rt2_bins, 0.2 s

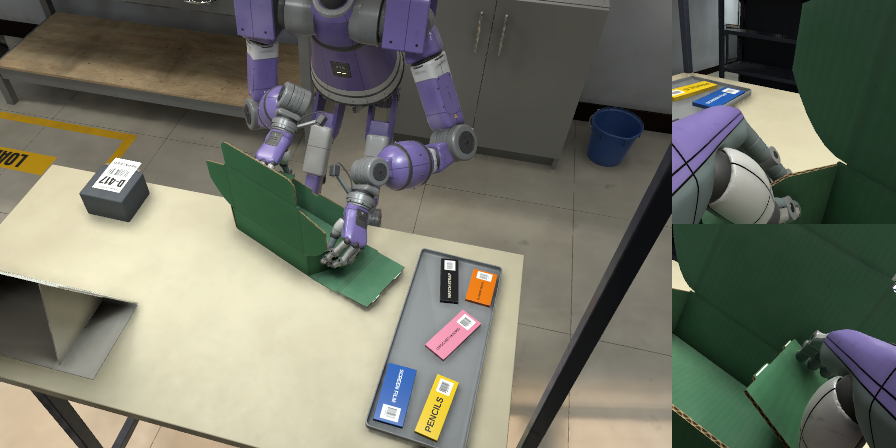R 435 -58 877, 33 2 -94, 92 -22 32, 96, tips 15 -28 113, 21 125 111, 4 125 111, -13 125 110. L 594 121 848, 45 -51 -73, -83 -53 -15, 0, tips 15 -39 124, 22 -52 126, 4 -51 125, -12 -48 121. Base. Camera 1414 398 1916, -64 -20 -74, -28 96 -2

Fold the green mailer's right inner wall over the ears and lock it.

0 129 127 130 127 124 129 1 128 126 127 128 129 128 128 129 127 128 128 128 128 128 128 128 128 128 255 128 128 128 128 128 128 128 128 128 128 127 128 128 128 128
